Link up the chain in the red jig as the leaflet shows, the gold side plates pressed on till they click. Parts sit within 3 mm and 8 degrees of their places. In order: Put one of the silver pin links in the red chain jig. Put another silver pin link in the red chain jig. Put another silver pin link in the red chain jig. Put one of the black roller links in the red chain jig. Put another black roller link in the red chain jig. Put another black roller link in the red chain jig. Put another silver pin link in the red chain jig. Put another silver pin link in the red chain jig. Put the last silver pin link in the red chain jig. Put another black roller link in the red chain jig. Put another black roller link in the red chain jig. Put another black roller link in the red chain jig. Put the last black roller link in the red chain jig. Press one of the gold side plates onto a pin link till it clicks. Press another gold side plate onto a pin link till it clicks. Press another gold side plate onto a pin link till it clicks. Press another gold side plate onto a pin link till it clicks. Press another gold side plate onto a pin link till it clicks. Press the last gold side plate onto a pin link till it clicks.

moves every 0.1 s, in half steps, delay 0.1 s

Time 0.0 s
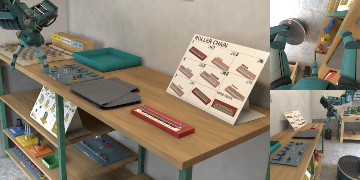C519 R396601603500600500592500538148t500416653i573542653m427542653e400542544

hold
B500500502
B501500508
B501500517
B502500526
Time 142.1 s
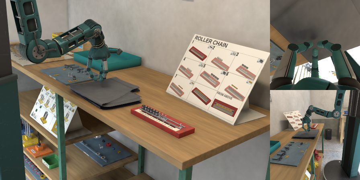C519 R459620632500600499468499405016t500484653i514508652m486508652e406576572

R427504588503482500500
R429502587501484501500
R429502587501484501500
R427502588501482501500
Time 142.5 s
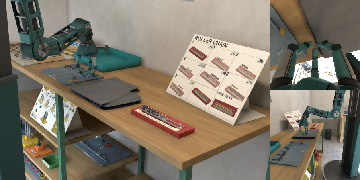C519 R444621650500600499480499402016t500484653i514508652m486508652e407576577

R427506588500482500500
R429508587500484500500
R430508585501484501500
R437510575501486501500
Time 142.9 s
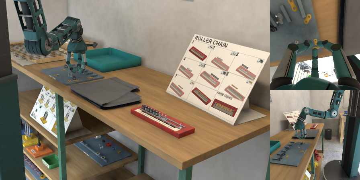C519 R429622668500600499492499400016t500484653i514508652m486508652e407573588

R446510562501486501500
R466508542
R481506523503496500500
R492504509503498500500
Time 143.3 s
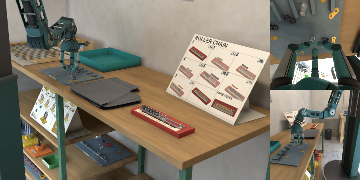C519 R419624680500600499500499400016t500484653i514508652m486508652e406570598

R497500503
hold
hold
hold
hold
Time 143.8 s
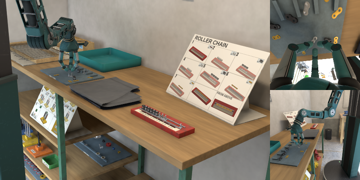C519 R418625681500600500501500400016t500484653i514508652m486508652e406570598

hold
R500514500500502500500
R501528501500506500500
R501532501
R500524500
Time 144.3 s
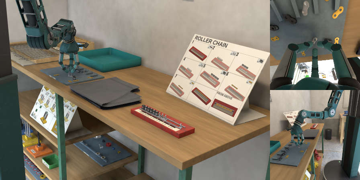C519 R418627681500600500499500400016t500484653i514508652m486508652e406570598

R500514500
hold
R500502500
hold
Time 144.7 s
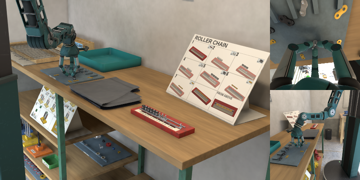C519 R418631681500600500498500400016t500484653i514508652m486508652e406570599

Rt500505500i496498500m504498500
hold
Rt500505500i496498500m504498500
Rt500505500i496497500m504497500
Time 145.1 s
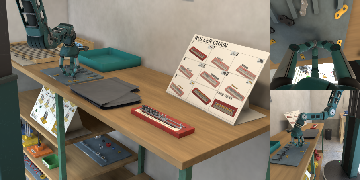C519 R418631681500600500498500400010t500488653i512507653m488507653e406570598

Rt500505500i496497500m504497500
Rt500500499i498499500m501500500
Rt500501499i499499499m501499499
hold
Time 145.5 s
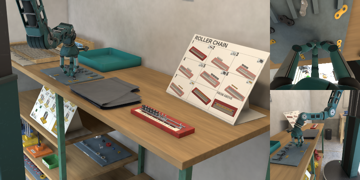C519 R418631681500600500498500400004t500490654i509505653m491505653e406570598

Ri500500499
Rt500502499
hold
R500494500t500503498i498498498m502498498
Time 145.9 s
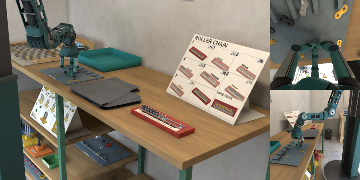C519 R418631681500600500498500400005t500490653i509505652m491505653e406570598

R500484500
R501474499
R503466497t500503499i499499500
R512468487500504500500i499499500m502498499
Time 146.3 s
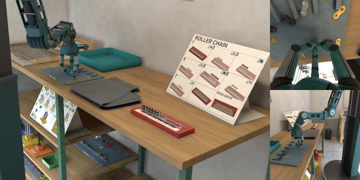C519 R418628681500600500498500400003t500490652i508505651m491505652e406570598

R528476468499508501500
R544486445499512501500
R559488426500514500500
R569488416500514500500
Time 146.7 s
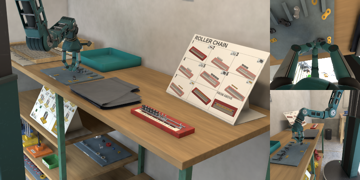C519 R424623675500600500493500400003t500490653i508505652m491505652e407572593

R571484413499516499500
R571486413499516499500m501498499
R572492416499516499500
R572498416497514500500i500499499m501498499
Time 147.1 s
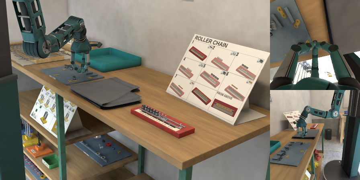C519 R438620657500600501482501402003t500490653i508505652m491505652e407575581

R572500416497514500500i500499499m501498499
R570502415499516499500i500499499m501498499
R570502415499516499500t500504498i500499500m501498499
R570500415500516500500i500499500m501498499
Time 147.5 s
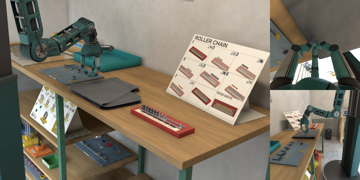C519 R453620639500600500471500404003t500490653i508505651m491505652e406576573

R572500416500516500500i500499500m501498499
R570500415499516499500i499498500m501498499
R570500415499514499500i499498500m501498499
R573498415499514499500i500498500m501498499
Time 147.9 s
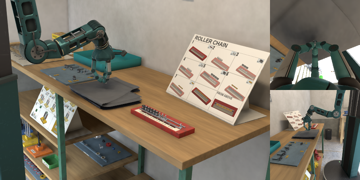C519 R468620621499600501461500408003t500491652i509505652m491505652e407576570

R573498415497516500500i500499499m501497499
R572498416497516500500i500499499m501497499
R570498415499516499500i500499499m501497499
R570498415499516499500i500499500m501498499
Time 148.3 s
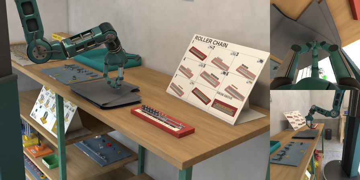C519 R483619603499600500451500413003t500491652i508505651m491505652e413576570

R570500415499516499500i500499500m501498499
R572500416499514499500i500499500m501498499
R572500416499514499500i500498500m501498499
R572500416499516499500i500498500m501498499
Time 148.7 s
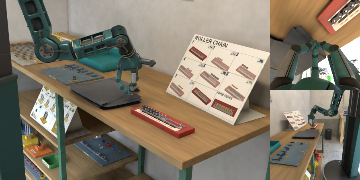C519 R498619586500600500441500419003t500491652i509505652m491505652e423573567

R570500415499516499500i500498500m501498499
R570500415499516499500i500498500m501498500
R570500415500516500500i500498500m501498500
R572502416500516500500i500498499m501497499
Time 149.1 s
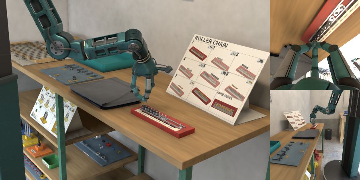C519 R513620568500600500432500426003t500491652i508505652m491505652e436568562

R572502416499516499500i500498500m501497499
R565504421499514499500i500498500m501497499
R556506432499512499500i500499500m501498499
R543506449499510499500i500498499m501498499
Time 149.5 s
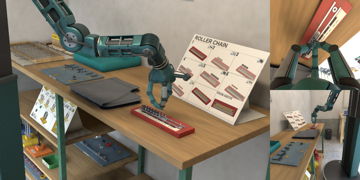C519 R528620550499600500425500434003t500491652i508505652m491505652e450559554

R528506468499506499500i500498499m501498499
R514504483499504499500i500498499m501498499
Ri500499500m501498499
Ri500499500m501498499
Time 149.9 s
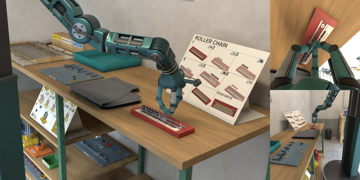C519 R534622542500600500421500438003t500491652i508505652m491505652e458551549

Ri500499500m501498499
Ri500498499m501498499
Ri500498499m501498499
Ri500498500m501498499
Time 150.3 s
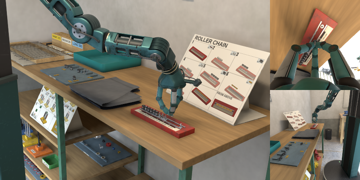C519 R534622542500600500421500439003t500491652i508505652m491505652e458551549

Ri500499500m501498499
Ri500499500m501498499
Ri500498499m501498499
Ri500498500m501498500
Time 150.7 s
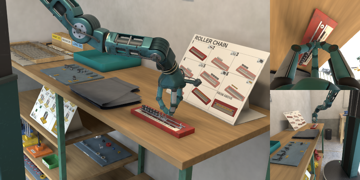C519 R534622542500600500421500439003t500491652i508505652m491505652e458551549

R499506499504498496500t500503499i500499500m501498500
R499514499511496488500t500502499i500499501m501498500
R497522497515498481500i500499500m501499499
R496522496516500480500i500499500m500499499
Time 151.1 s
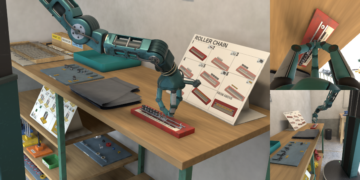C519 R534623542504600503422505438003t500491652i509505652m491505652e457552548

R494522497514500483500t500502499i501500499m500499499
R497518497i501500500m500499500
R499512499i501500500m500499500
R500504500m500499500
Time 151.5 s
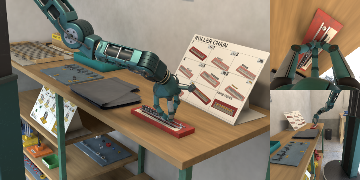C519 R534627542515598512423519438004t500490652i509505652m491505652e452555546

R499502499i500499500m501499500
R496502499
R497500497496500504500
R501500501490500513500
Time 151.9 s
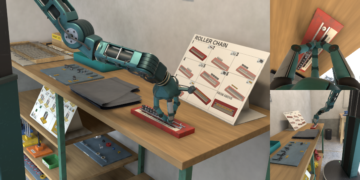C519 R534628542515598512423519438004t500490652i509505652m491505652e452555546

R506500506485500519500
R509502508484500520500
R506502506486500517500
R503500503
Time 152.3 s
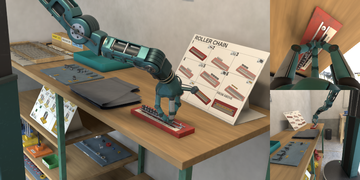C519 R534628542504600503422505437004t500490652i509505652m491505652e458550548

hold
hold
hold
hold
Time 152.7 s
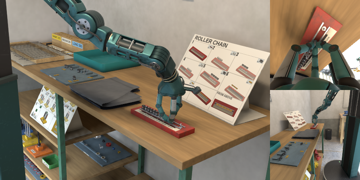C519 R534628542499600500422500437004t500490652i509505652m491505653e461548548

hold
hold
Rt500501500m500499500
Rt500499500
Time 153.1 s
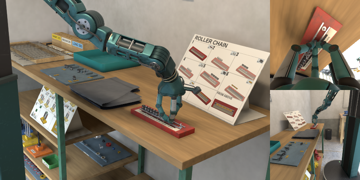C519 R534628542500600500422500437004t500490652i509505652m491505653e461548548

Ri501501500m499501500
Rt500498500i502501500m498501500
Rt500498500i503502500m497502500
Rt500497500i503502500m497502500
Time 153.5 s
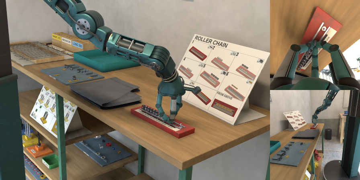C519 R534628542500600500422500437007t500489653i510506652m490506653e461548548

Rt500490500i507504500m493504500
Rt500489500i507504500m493504500
Rt500493500
hold
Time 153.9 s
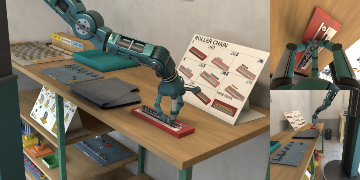C519 R534628542500600500422500437023t500479653i517510652m484510652e461548548

hold
hold
R500494500
R500484500
R499474501
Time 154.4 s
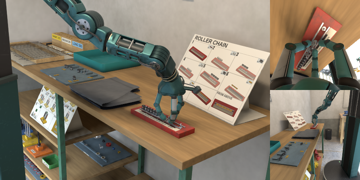C519 R535628542500600500422500437026t500479653i518511652m482511653e461548548

R499468501
R497472500
hold
hold
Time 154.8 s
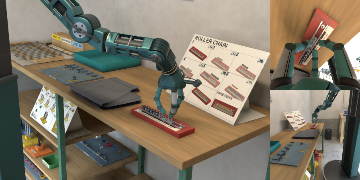C519 R534622542500600500422500437026t500479653i518511652m482511653e458551549

hold
hold
hold
R500498500
hold
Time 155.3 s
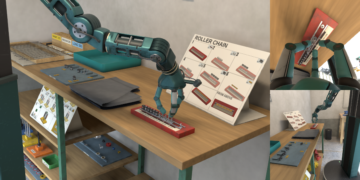C519 R534622542500600500422500437026t500479653i518511652m482511653e458551549

Re497514500
Re496526502
Re494532503
Re496532502
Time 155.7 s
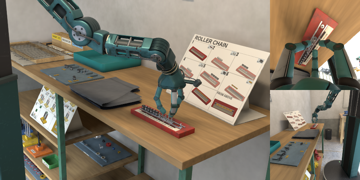C519 R534622542500600500422500437026t500479653i518511652m482511653e458553549

R500498500e496534502
Re499538501
Re499540501
Re500542500
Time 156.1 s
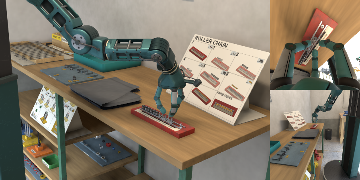C519 R534622542500600500422500437026t500479653i518511652m482511653e457561549

Re503542500
Re503542500
Re506540500
Re506538500
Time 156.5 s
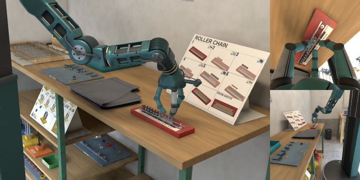C519 R534622542500600500422500437026t500479653i518511652m482511653e457570549

Re507536498
Re507534498
Re507530498
Re507526498
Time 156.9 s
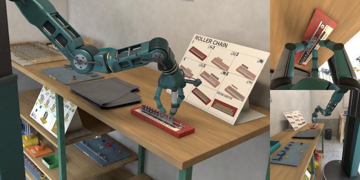C519 R534622542500600500422500437026t500479653i518511652m482511653e459578549

R500500500e506522500
Re506518500
R500502500
Re503510500
